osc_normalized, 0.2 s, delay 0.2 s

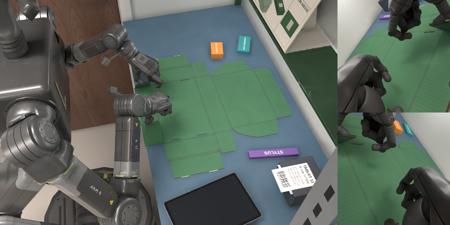R 338 32 75, 9 7 -99, 78 61 12, 28, tips 16 17 107, 16 77 107, 6 44 74, -10 40 66, -22 39 59. L 333 170 76, 10 -8 -99, -77 62 -13, 28, tips 16 -17 107, 16 -76 108, 6 -44 74, -10 -40 66, -21 -39 59. Base. Camera 262 -725 1036, 9 62 -78, 98 -20 -4

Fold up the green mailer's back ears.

[0.219, -0.149, 0.015, 0.005, 0.010, 0.057, 0.42, 0.000, 0.000, 0.000, 0.000, 0.000, 0.000, 0.000, 0.000, 0.000, 0.000, 0.000, 0.000, 0.000, 0.000, 0.000, 0.239, 0.146, 0.013, 0.002, -0.004, -0.054, 0.42, 0.000, 0.000, 0.000, 0.000, 0.000, 0.000, 0.000, 0.000, 0.000, 0.000, 0.000, 0.000, 0.000, 0.000, 0.000, 0.000, 0.000, 0.000]
